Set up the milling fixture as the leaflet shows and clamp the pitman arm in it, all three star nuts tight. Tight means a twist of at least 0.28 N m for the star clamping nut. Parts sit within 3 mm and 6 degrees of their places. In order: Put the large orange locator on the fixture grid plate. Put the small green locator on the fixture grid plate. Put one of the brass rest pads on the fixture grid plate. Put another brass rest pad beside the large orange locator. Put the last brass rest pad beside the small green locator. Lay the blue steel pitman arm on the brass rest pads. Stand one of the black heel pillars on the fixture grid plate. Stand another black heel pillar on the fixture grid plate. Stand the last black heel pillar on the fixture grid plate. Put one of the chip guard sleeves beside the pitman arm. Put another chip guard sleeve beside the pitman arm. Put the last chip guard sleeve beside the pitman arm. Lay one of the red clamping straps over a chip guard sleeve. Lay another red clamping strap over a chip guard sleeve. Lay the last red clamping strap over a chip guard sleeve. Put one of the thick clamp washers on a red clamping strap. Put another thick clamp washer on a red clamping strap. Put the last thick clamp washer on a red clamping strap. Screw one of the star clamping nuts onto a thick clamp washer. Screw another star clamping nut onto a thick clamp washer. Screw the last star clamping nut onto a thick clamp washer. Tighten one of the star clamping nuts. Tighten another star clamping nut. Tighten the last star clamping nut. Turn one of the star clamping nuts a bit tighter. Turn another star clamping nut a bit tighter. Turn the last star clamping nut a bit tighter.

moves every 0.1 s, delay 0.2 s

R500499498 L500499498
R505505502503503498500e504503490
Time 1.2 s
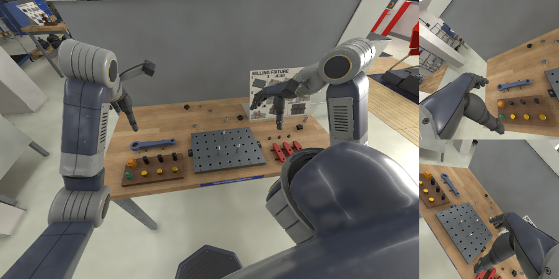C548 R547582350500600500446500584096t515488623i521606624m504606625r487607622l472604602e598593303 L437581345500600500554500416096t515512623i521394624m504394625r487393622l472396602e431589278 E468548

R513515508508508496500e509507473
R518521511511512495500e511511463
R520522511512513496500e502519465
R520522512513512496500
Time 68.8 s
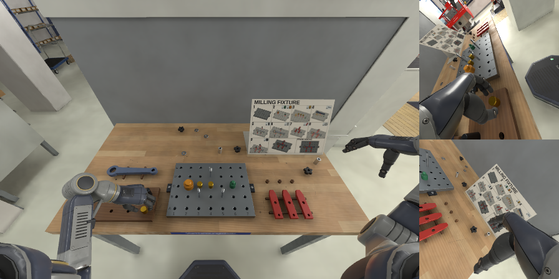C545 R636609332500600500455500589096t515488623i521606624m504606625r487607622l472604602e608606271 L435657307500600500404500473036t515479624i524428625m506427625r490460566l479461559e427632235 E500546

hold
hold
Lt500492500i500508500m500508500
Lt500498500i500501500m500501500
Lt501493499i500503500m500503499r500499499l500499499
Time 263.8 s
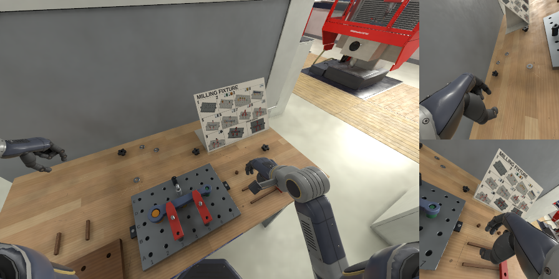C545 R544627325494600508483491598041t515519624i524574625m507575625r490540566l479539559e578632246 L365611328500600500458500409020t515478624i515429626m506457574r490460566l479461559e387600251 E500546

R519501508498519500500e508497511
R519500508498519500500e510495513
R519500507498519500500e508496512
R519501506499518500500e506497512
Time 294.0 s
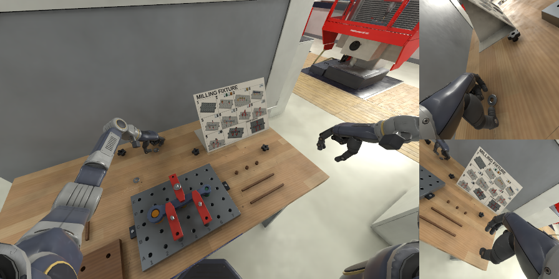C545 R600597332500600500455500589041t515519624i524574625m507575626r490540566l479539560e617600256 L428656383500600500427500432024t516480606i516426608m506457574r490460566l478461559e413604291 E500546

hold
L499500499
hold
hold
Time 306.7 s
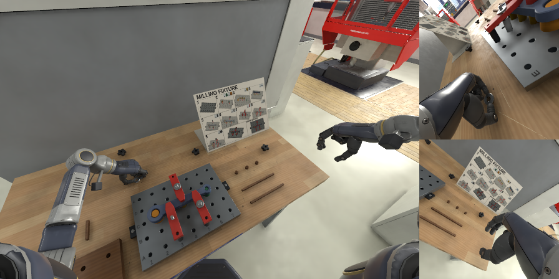C545 R600597332500600500455500589041t515519624i524574625m507575626r490540566l479539560e617600257 L418658338500600500412500453013t517473606i517435608m506456574r490460566l479461559e406620255 E500546

Lr500500497l501500497
Lt500497499i500504499m500500497l501500497
Li501504499m500500497r500500497l501499498
Lm500500497r500500497l500500498
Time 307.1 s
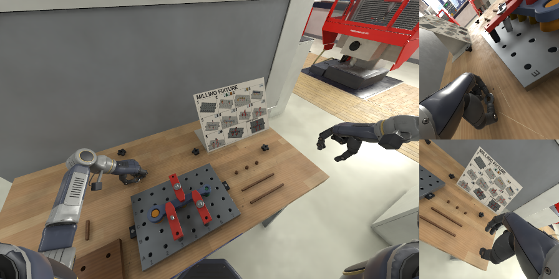C545 R600597333500600500455500589041t515519624i524574625m507575626r490540566l479539560e617600257 L418659338500600500412500453013t517473606i517434607m506456571r490460563l479461557e406620255 E500546

L500500499m500500497l500500498
L500494498m500500497r500500497l500500498
L501486497500501501500
L506477494500505501500t500498499i500505498m500500497r500499498l500499498
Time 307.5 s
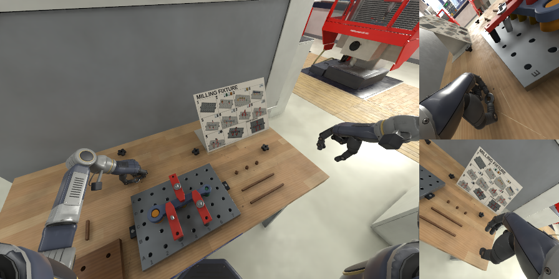C545 R600597332500600500455500589041t515519624i524574625m507575626r490540566l479539560e618600257 L418658338500600500412500453012t517472606i518434608m506456567r490460560l479460554e406620255 E500546

L512473489500509500500
L521475480500512499500e496498497
L529480471500514500500m500499500r499499499l500499499e501503491
L534484466500515500500e506507490
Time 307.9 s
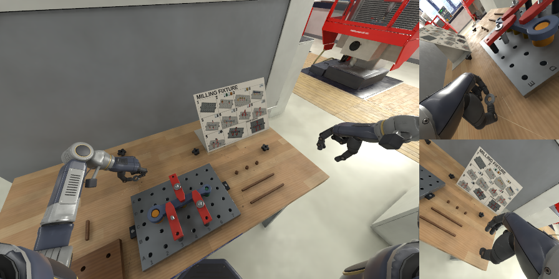C545 R600597332500600500455500589041t515519624i524574625m507575626r490540566l479539560e618600257 L423647333500600500407500464012t517472607i517435608m506456564r491459558l479459552e404619255 E500546

L535485465500515500500e508508491
L537486466499515499500e503503492
L538485466499515499500e492495492
L537484467500515500500e481486495
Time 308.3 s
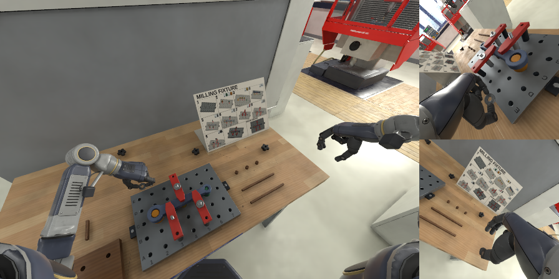C545 R600597332500600500455500589041t515519624i524574625m507575626r490540566l479539560e617599257 L439641319499600501401500486013t517472607i517435608m506455565r490459557l478459552e407621250 E500546

L536484467499515500500e480484500
L536485466499515499500e482484504
L535485467499514499500e489489508
L532486469499513499500e497495512
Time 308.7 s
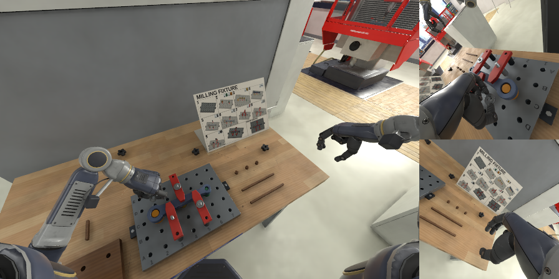C545 R600597333500600500455500589041t515519624i524574625m507575626r490540566l479539560e617600257 L455634305499600501400499509013t517472607i517435608m506455565r490459557l478459552e399616249 E500546

L529489473500512499500
L521497480500510499500
L514504486499507499500
L507505492
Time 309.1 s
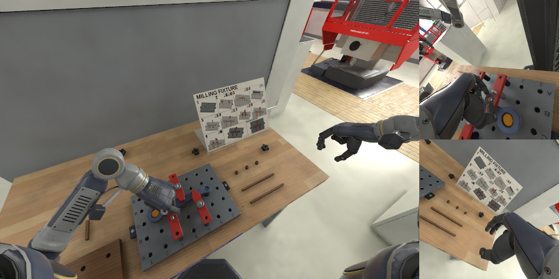C545 R600597333500600500455500589041t515519624i524574625m507575626r490540566l479539560e617600257 L468630294500600501404499527013t517472607i517435608m506455565r490459557l478459552e399615254 E500546

hold
hold
hold
hold
hold
